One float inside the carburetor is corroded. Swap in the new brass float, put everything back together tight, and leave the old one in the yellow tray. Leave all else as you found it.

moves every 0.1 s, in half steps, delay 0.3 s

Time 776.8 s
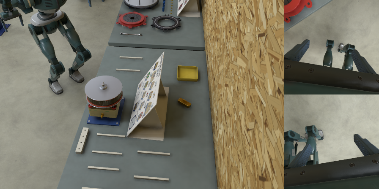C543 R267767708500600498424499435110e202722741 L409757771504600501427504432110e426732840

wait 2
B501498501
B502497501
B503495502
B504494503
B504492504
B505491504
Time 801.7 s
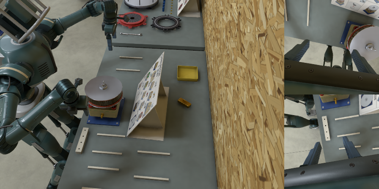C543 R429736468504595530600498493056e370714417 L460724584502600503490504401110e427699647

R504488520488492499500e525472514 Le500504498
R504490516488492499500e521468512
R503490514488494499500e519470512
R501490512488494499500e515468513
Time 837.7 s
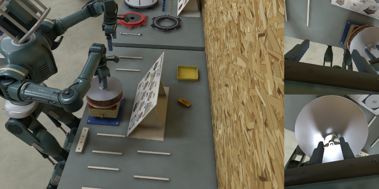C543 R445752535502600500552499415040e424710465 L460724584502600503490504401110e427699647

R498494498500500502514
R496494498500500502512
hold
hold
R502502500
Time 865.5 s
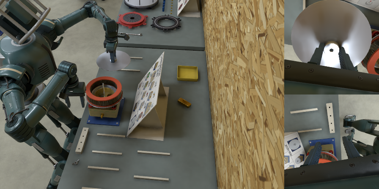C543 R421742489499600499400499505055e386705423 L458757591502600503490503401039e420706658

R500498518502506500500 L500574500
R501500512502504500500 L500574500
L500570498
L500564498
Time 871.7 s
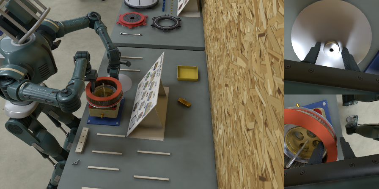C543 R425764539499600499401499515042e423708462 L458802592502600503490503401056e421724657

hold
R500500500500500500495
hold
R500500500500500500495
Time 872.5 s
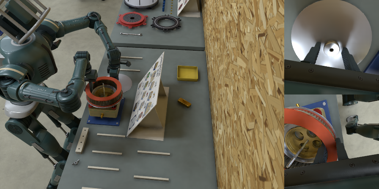C543 R425764539499600499401499515022e423708462 L458802592502600503490503401056e421724657

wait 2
L500498500
R500498500 L500494500
R500496500 L500488500
R500492500 L500484500
R502490502 L500480500
R502490502 L500476500
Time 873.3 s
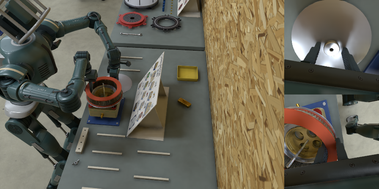C543 R425764539498600499401499515021e423708462 L458802592502600503490503401056e421723658

R500490500 L500470500
R500488498 L498462500
R500484498 L492448501
R500480500500500498500 L490436501
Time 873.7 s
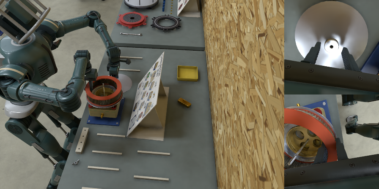C543 R425763539498600499401498515021e423707463 L458797592502600503490503401056e420722658

R500472502 L488426501
R500464502 L486420501e493464507
R498458500 L486424501
R500454500 L490434501
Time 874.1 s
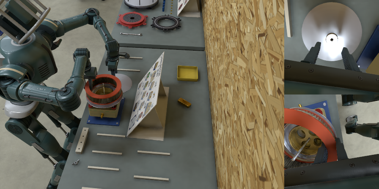C543 R425759539498600499401499515021e423705462 L457786592503600503490503401056e419718660

R500454500 L492456501
R500452500 L494472501
R500456500 L496488500
R500462500
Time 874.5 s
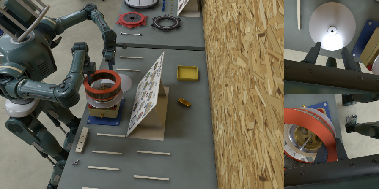C543 R425750539499600499401499515021e422699463 L454769592503600503490503401056e417711662

R500474500
R500484500
L500500500
hold
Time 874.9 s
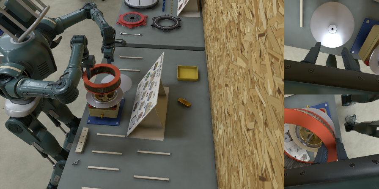C543 R425741539499600499401499515021e422695463 L453766592502600503490503401056e417710662

hold
R501498492e495508494 Le500510500
R502498480
R502498462
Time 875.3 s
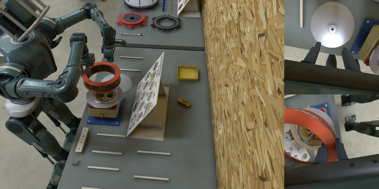C543 R425739539499600499401499514021e421694463 L453766592502600503490503401056e417710662

R503498443
R503500427
R505500421
R504500419
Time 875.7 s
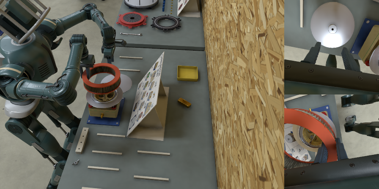C543 R425739534499600499401499515021e420696459 L453766592502600503490503401056e417711662

R502500419
R502500419
R505500421
R508502421
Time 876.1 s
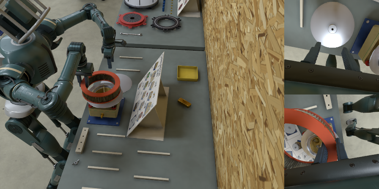C543 R426739517499600500401499514021e411699444 L453766592502600503490503401056e417711662

R514504420e443512455
R523510423
R529516425
R537524428
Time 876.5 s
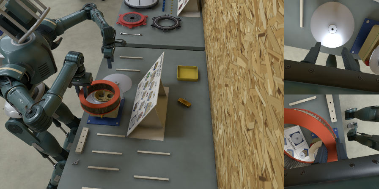C543 R427739499499600500401499514021e399703431 L453766592502600503490503401056e417711662

R541526430
R542526432
R542526432
R544526432
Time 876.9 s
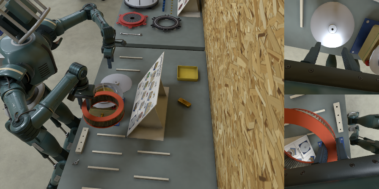C543 R433743483498600499401499514021e389707424 L453766592502600503490503401056e417711662

R546526431
R548526437e500502500
R551530447
R556532460
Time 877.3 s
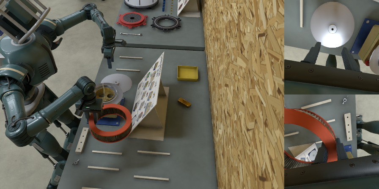C543 R443749467498600499401498514021e385711422 L453766592502600503490503401056e417711662

R559538470
R566540480
R569540487
R571542489
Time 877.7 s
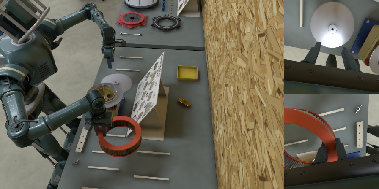C543 R454756455498600499401498515021e387712423 L453766592502600503490504401056e417711662

R571542489
R569542489
R569542489
R564542492
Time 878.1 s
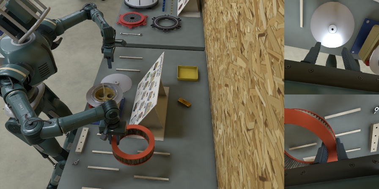C543 R469766451498600499401498515021e397715429 L453766592502600503490504401056e417711662

R554540495
R540538496
R526538500
R514536501
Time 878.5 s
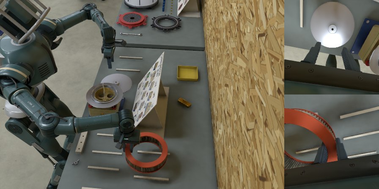C543 R483776447498600499401498515021e409719439 L453766592502600503490504401056e417711662

R504534502
R500532502
R500526502
R500518502
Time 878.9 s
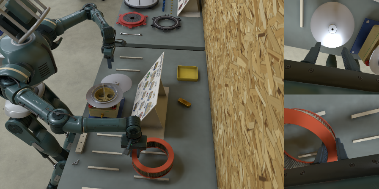C543 R489784447498600499401499514021e414722447 L453766592502600503490504401056e417711662

R500510502
hold
hold
R502498500
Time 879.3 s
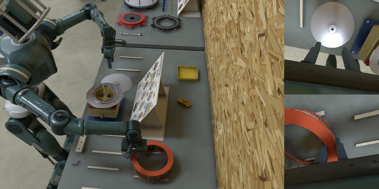C543 R489790447498600499401499515021e414725447 L453766592502600503490503401056e417711662

hold
hold
hold
hold
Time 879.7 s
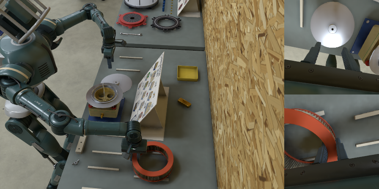C543 R489791447499600499401499515021e414726448 L453766592502600503490503401056e417711662

R500500500 L499498492498500500500
L498496478494500501497
R500504500 L498492460488500501507
R500506500 L498488442482500502500
R500506500 L497486428478500502500
R500506500 L496486418476500502496
